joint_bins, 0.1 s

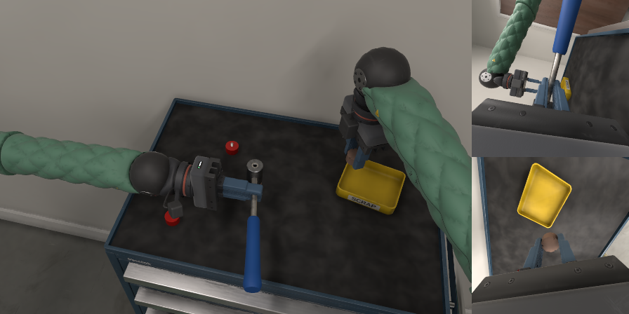R joints 86 59 -76 100 -90 101 -86, 785 -403 142, 0 0 -100, -81 -59 0, 29. L joints 64 27 -79 116 -137 9 -65, 639 -246 127, 15 -99 0, 0 0 -100, 10. Torso joints 687. Camera 177 -386 817, 59 23 -77, 36 -93 0

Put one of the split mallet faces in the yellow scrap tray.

126 128 128 125 128 126 138 46 128 128 128 128 128 128 128 0 128
